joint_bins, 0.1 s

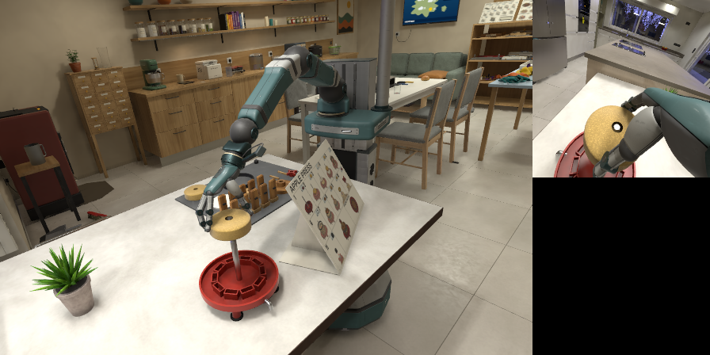R joints -3 58 61 16 34, 843 76 235, 19 35 -92, 92 -40 3, 96, tips 15 -15 122, 21 105 124, 4 100 125. Torso joints 728. Base. Camera 1317 580 656, -72 -56 -42, -58 81 -9

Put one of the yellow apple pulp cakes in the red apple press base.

128 134 128 123 128 232 128 128 128 128 128 128 128 128 128 128 128 128 128
